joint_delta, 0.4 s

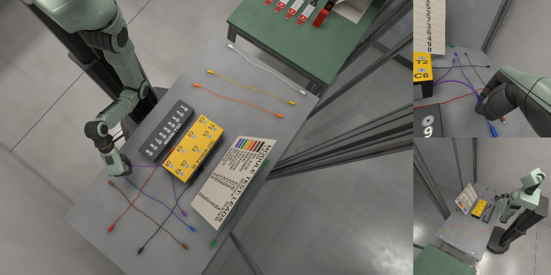R joints 68 -2 134 24 -95 -11, 334 -331 115, 18 9 -98, 72 -69 7, 1, tips 19 42 149, 22 69 151, 8 54 75, -13 52 67. Torso joints 674. Base. Camera 682 -191 1289, -14 17 -98, 76 65 0

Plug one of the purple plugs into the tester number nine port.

R500506507500488505499t505518494i503482493m500500500r500500500 T482 B500500500
